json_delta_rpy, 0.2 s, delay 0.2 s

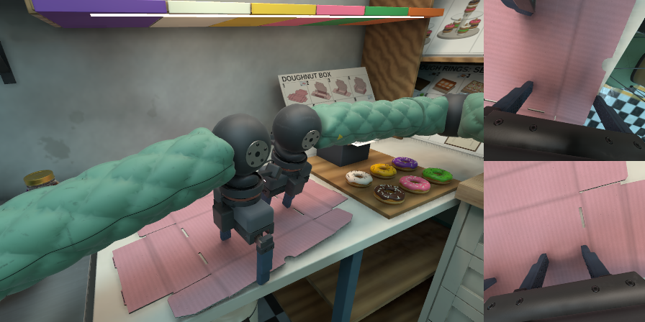R 630 -55 17, 27 1 -96, 3 -100 0, 60. L 548 86 21, 4 1 -100, -100 -2 -4, 110. Base. Camera 245 259 354, 79 -47 -40, -53 -85 -4

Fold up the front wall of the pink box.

{"left": {"position": {"x": 0.3, "y": -0.9, "z": 3.2}}}
